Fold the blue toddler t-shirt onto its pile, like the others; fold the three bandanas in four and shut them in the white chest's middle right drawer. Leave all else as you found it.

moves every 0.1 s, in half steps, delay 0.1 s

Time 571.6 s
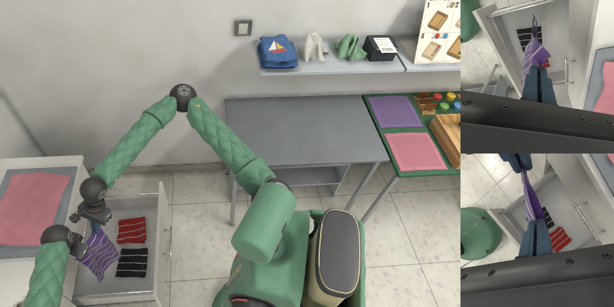C553 R378807385480594474406490533002e459743503 L374807361501599517406495535003e404729236

R486544538501484503500 L498544534501484503500e476510546
R486546538501484503500 L499546537501484503500
R484546537500484504500 L498544534502484504500
R484548537500486504500 L499546532502484504500
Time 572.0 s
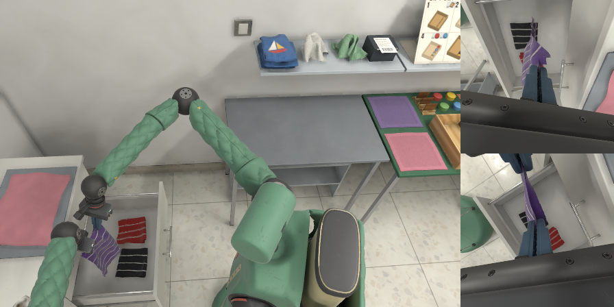C553 R374818393482594471403488522002e461751508 L374817370497599517403493523003e400730244

R486546534502486504500e497536505 L499544532500486504500
R487546532502484504500e497534505 L499548532500486504500e476516554
R489548529501484503500e497538505 L499548528501484503500e480516548
R490550527501484503500e495540504 L500548526502484504500e481522547
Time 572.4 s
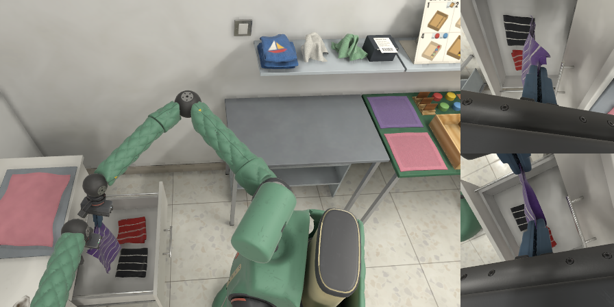C553 R371829401483594470402485510002e463758511 L373828378493598516401491512003e396733254

R491550523501486503500e494540501 L500550523502486504500e480526544
R492550521501488503500e494538501 L500550519501488503500
R494552517501490503500e494538501 L501552517501490503500
R495558516501492503500e490540496 L502554515501492503500
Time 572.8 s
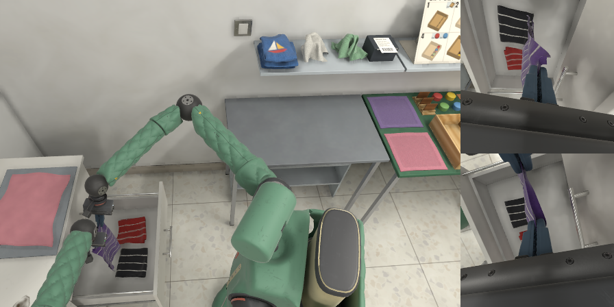C553 R369840407484594468401483499002e463765512 L374840384489598516401489501003e393735262

R497558512501494503500 L502556513501494503500
R498556511501494503500 L503558511499494502500
R498542508 L502546508499494502500
R500532504500496500500 L504534505
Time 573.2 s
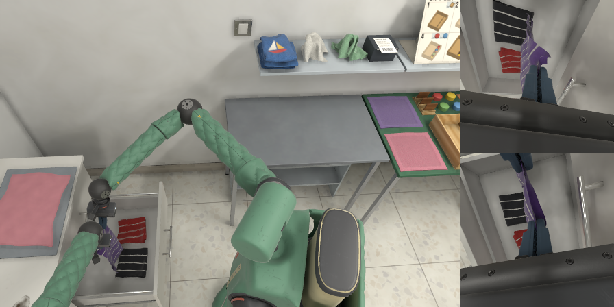C553 R368854410485593467402482494002e463772513 L374853387487598515401487495003e390741269

R502516501 L502514501502498501500
L501502498
Le496506510
hold
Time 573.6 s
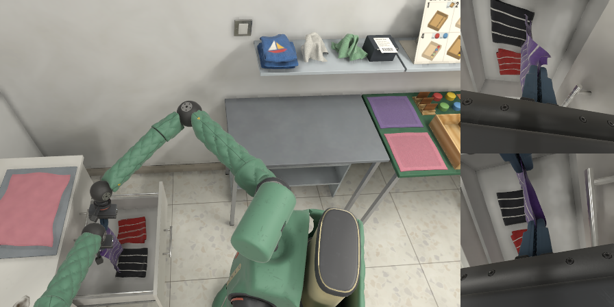C553 R368858411485593467402482492002e463775513 L374858388486598515401487493003e389744270

hold
hold
hold
R500496496 L500496496
